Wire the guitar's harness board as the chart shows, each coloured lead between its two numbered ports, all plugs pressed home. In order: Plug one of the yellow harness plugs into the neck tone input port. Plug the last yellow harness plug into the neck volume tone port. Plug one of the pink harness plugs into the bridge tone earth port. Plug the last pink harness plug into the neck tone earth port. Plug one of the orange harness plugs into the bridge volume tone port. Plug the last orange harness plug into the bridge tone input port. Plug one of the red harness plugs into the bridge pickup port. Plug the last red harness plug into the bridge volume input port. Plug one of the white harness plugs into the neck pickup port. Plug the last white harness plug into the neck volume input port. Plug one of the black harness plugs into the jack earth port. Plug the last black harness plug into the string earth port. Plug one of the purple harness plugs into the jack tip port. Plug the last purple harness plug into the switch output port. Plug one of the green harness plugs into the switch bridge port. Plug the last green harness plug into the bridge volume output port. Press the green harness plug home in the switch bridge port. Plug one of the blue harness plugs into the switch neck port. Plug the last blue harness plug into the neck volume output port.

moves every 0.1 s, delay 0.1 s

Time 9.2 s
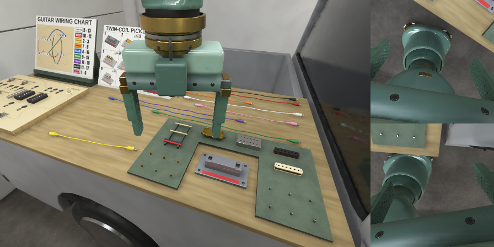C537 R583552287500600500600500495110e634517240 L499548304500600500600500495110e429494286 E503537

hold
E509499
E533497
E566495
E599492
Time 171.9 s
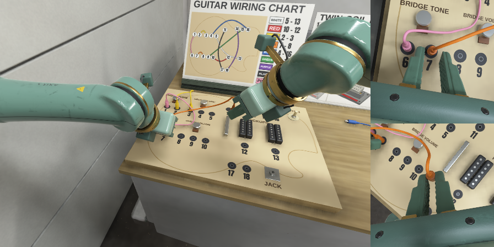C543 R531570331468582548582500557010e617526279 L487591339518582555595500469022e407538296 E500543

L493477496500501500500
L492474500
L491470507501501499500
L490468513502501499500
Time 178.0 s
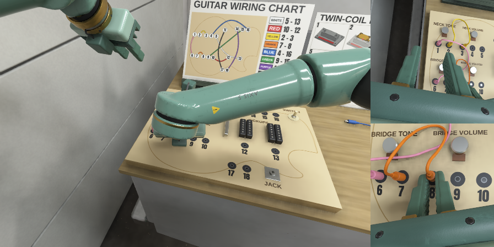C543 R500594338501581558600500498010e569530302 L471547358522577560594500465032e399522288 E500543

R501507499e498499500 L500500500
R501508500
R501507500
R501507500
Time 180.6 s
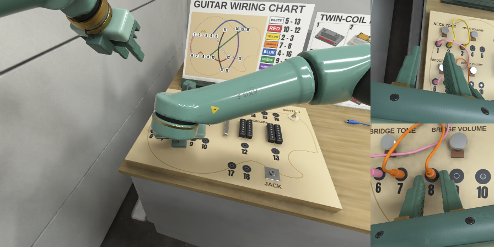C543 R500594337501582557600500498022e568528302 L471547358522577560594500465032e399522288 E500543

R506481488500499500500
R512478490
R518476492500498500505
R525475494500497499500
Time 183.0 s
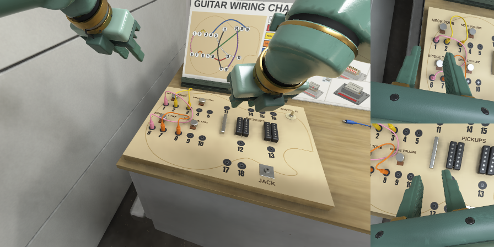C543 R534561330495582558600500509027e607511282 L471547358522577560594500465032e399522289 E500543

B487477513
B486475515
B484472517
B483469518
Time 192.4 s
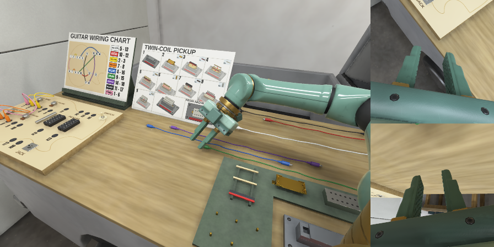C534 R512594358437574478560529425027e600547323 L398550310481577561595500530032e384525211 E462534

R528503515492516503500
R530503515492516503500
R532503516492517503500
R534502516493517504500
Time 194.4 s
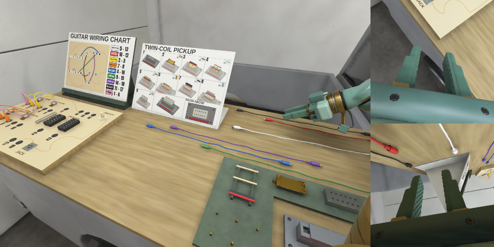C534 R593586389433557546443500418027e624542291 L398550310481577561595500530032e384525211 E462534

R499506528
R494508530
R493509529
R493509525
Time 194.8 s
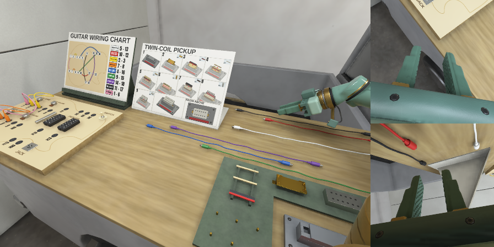C534 R593589401434557548441500419027e619544302 L398550310481577561595500531032e384525211 E462534

R495507521
R496504514
R497502509
R499501504
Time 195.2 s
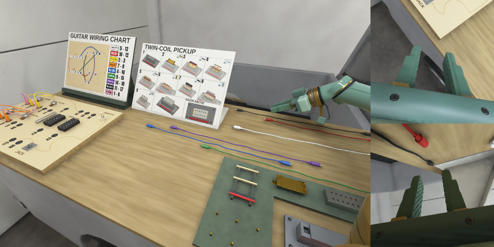C534 R591591409434557548441500419027e611546313 L398550310481577561595500531032e384525211 E462534

hold
hold
hold
R500501500
R501503500
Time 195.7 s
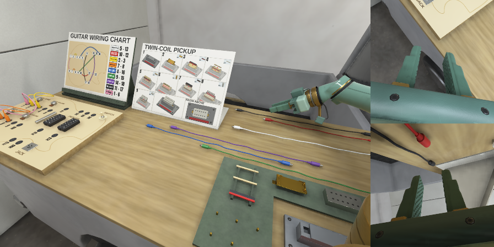C534 R591592410434558548441500419027e610547314 L398550310481577561595500531032e384525211 E462534

R501505501
R500508501
R500512501
R500514500
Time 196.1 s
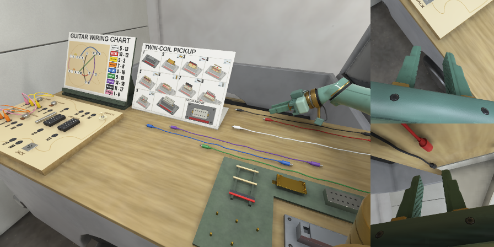C534 R591594410434557549441500419027e609547315 L398550310481577561595500531032e384525211 E462534

R500514500
R500515500500499500500
R500513501
R500510501
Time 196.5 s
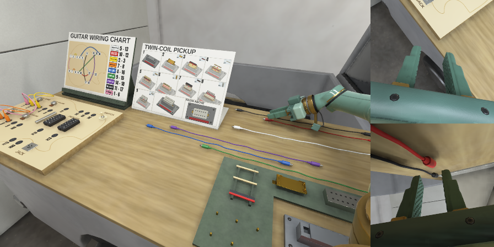C534 R591601411434557548441500419027e607550317 L398550310481577561595500531032e384525211 E462534

R500507500
R500504499
R500502499
hold
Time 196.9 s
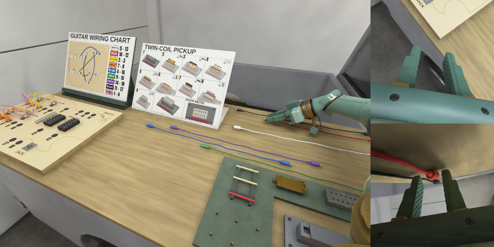C534 R591604411434557548442500419027e605551319 L398550310481577561595500531032e384525211 E462534

hold
R500499500500500501473
hold
R500500500500500500500
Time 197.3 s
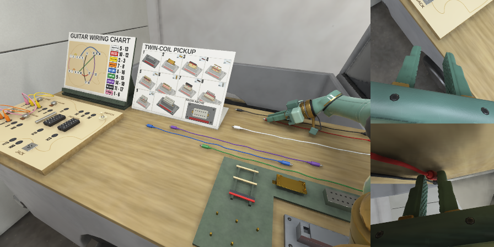C534 R591604411433557548442500419010e605551319 L398550310481577561595500531032e384525211 E462534

hold
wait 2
R500498499
R500495499
R501490499
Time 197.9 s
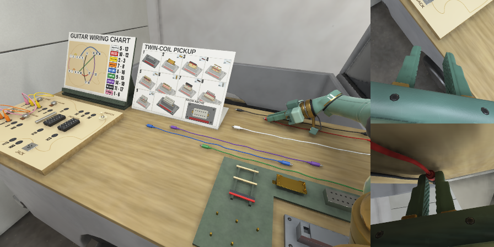C534 R591604411433557548442500419010e605551319 L398550310481577561595500531032e384525211 E462534

R501486498501499500500
R502482496503498499500
R502480495503498499500
R503476494504497499500
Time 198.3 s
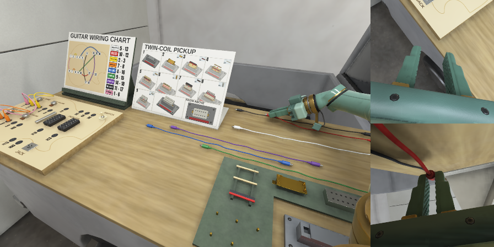C534 R591598410433557548443503418010e607549317 L398550310481577561595500531032e384525211 E462534

R504473492505497499500
R504469491506497499500
R505466490507496499500
R504463489508495498500e513497484
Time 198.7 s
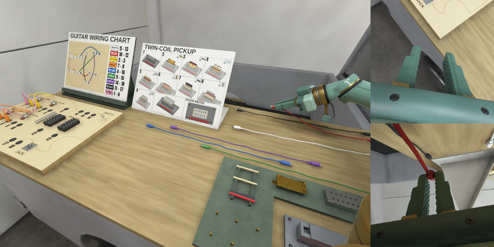C534 R593586407432554550447510416010e613546310 L398550310481577561595500531032e384525211 E462534

R503461488508495498500
R502458487510494498500
R501458486511493497500
R499458485512493497500e509500484
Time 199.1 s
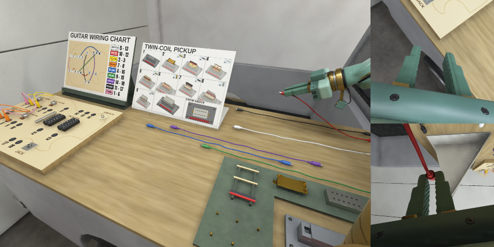C534 R594568401430550551454524414010e618543303 L399549310481577561595500531032e384525211 E462534

R498458484513493498500
R497459483514493498500
R496460483514494497500
R493461484514494497500
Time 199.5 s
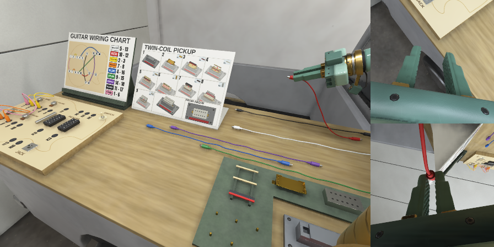C534 R593551395427543554464543417010e622543296 L398550310481577561595500531032e384525211 E462534

R491462484514493497500
R489464484514493496500
R486468485514492496500
R483471485514492495500e501503497
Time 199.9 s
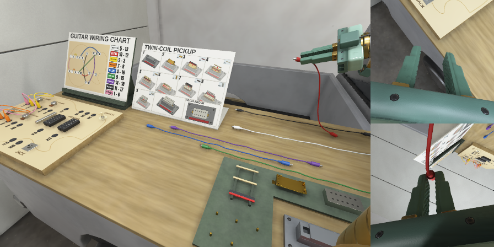C534 R589535388425536555475561425010e624543291 L398550310481577561595500531032e384525211 E462534

R480474485514492494500
R477476485513492493500
R475479485512492493500
R473484485512491493500
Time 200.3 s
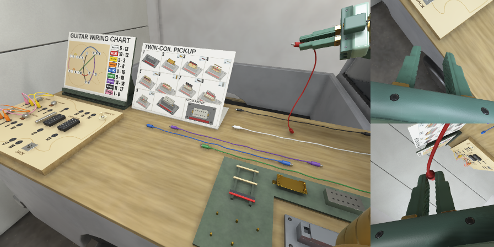C534 R580524382422533553490577437010e625543290 L398550310481577561595500531032e384525211 E462534

R472487485512491492500
R470490486512491491500
R468492487511491490500
R466495487510491489500
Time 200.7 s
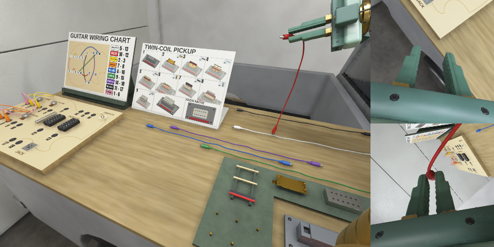C534 R567519376419534548508587452010e624542291 L398550310481577561595500531032e384525211 E462534

R464497487510491489500e495500512
R464498487511491489500
R464498487511491489500
R464499487511491489500
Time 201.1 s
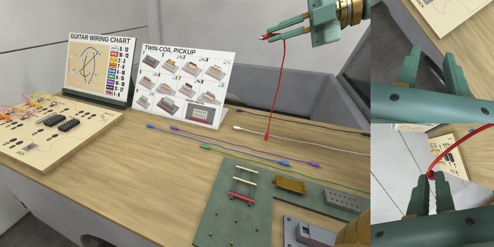C534 R551519371420541544529590468010e622542296 L398550310481577561595500531032e384525211 E462534

R464498488511491489500
R465498488512492489500
R465498488512492489500
R465498488512492489500
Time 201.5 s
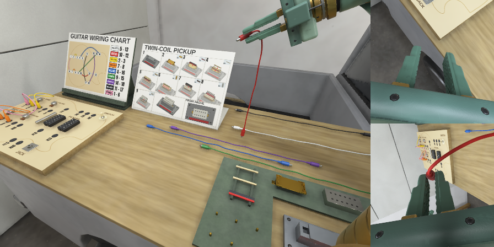C534 R536518366422547541547588488010e618540303 L398550310481577561595500531032e384525211 E462534

R465498487512492489500
R466498488513492489500
R466498488513492489500
R466498488513492490500
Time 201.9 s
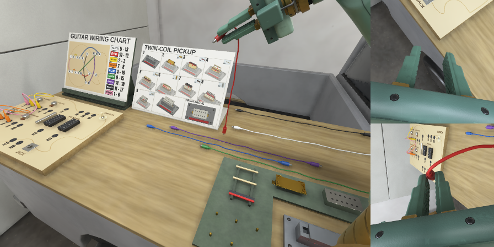C534 R521518361426553541561578511010e610540314 L398550310481577561595500531032e384525211 E462534

R466498488513492490500
R466498488513493490500
R466497488513493490500
R465498488514493490500e470488518
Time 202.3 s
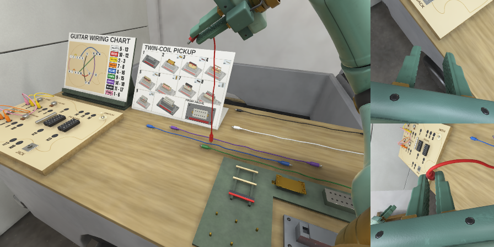C534 R506517356429556544570564532010e597538325 L398550310481577561595500531032e384525211 E462534

R465498488514493491500
R465498487514493491500
R465498487514493491500
R465498487514493491500
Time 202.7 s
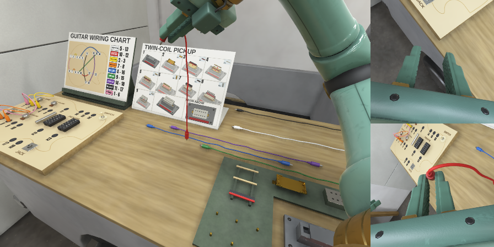C534 R490516351433556548574544551010e584533332 L398550310481577561595500531032e384525211 E462534

R466498487514493492500
R468498489513494493500
R471498490512494493500
R474498491511495494500
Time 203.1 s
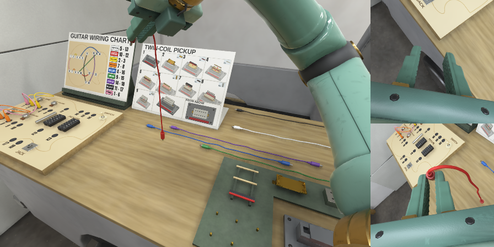C534 R476516346435555553572523565010e570527335 L398550310481577561595500531032e384525211 E462534

R477498492510496495500
R480499493508496496500e486487498
R483499494507496496500
R486498495506497497500
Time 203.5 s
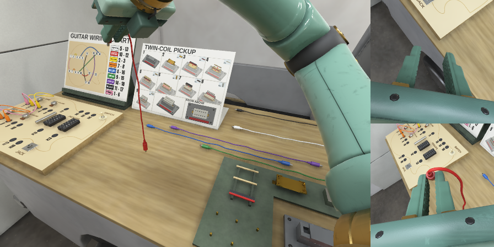C534 R466516343436552556569508572010e562521336 L398550310481577561595500531032e384525211 E462534

R488498495505498498500e492490497
R492499497504499499500
R495499498502499499500e498492497
R498499499501499499500
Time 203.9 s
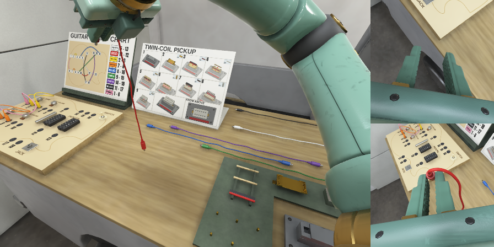C534 R461515341436550558567501574010e558517334 L398550310481577561595500531032e384525211 E462534

hold
hold
hold
hold
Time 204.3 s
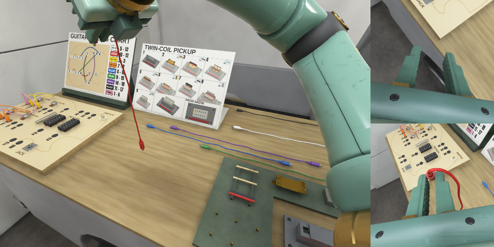C534 R461515341436551558567500574010e558516334 L398550310481577561595500531032e384525211 E462534

hold
hold
hold
hold
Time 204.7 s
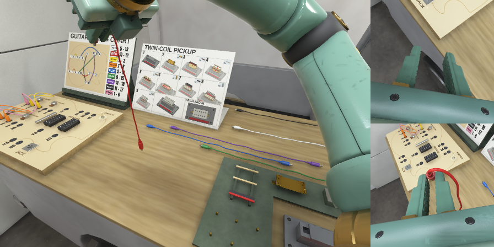C534 R461515341436551558567500574010e558516334 L398550310481577561595500531032e384525211 E462534

hold
hold
hold
hold
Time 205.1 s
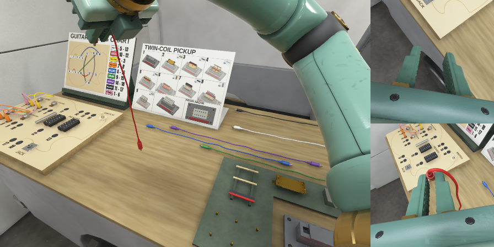C534 R461515341436551558567500574010e558516334 L398550310481577561595500531032e384525211 E462534

hold
hold
hold
hold
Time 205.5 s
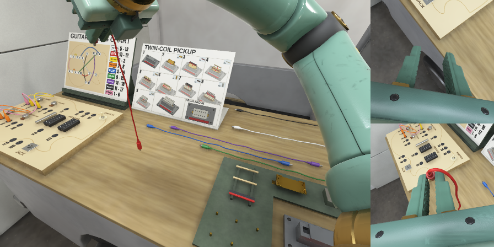C534 R461515341436551558567500574010e558516334 L398550310481577561595500531032e384525211 E462534

hold
hold
hold
hold
L504501501500501500504
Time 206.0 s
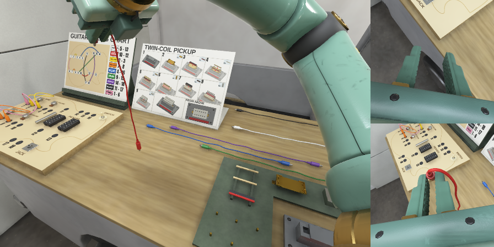C534 R461515341436551558567500574010e558516334 L398550310481577561595500531032e384525211 E462534

L508504503500503500500
L515508505499505500500
L521512507499507500500
L528515510499509500500
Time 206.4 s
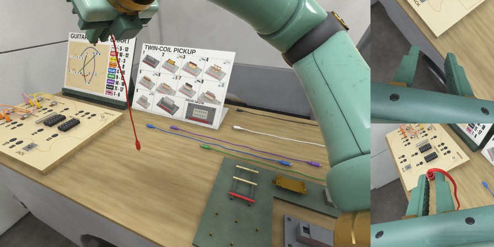C534 R461515341436551558567500574010e558516334 L402552311483577561596500527036e385526212 E462534

L532518512499511500500
L535520513499512500500
L537522513499513500504
L538522513499513500500
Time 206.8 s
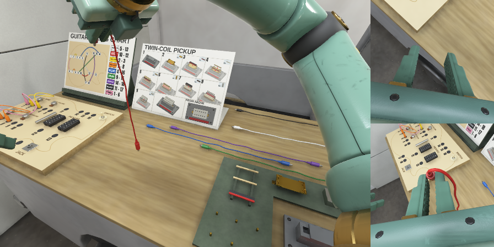C534 R461515341436551558567500574010e558516334 L415560316492579561599501511036e386530219 E462534

L537521513499512500500
L538522513499512500500
L538522513499513500500
L537522513499513500500
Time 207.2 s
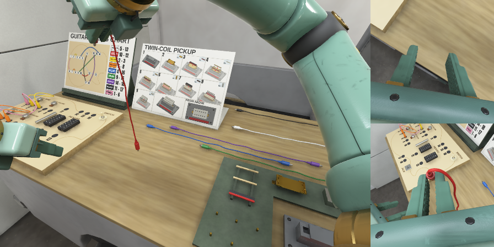C534 R461515341436551558567500574010e558516334 L431570322504580560600501493040e390535229 E462534

L537521513499513500500
L537521513499512500500
L537521513499512500504
L534520515499511500500
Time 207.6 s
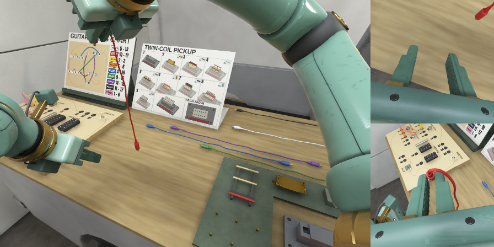C534 R461515341436551558567500574010e558516334 L447580328515581557596501474040e397542239 E462534

L530517517499509500497
L523513517500506500500
L517510515500504500500
L511507511
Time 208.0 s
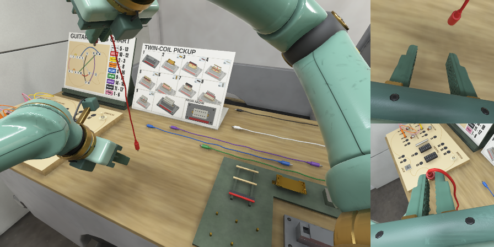C534 R461515341436551558567500574010e558516334 L460587336522582553592500461041e406548248 E462534

L506503508
L502501504
hold
hold
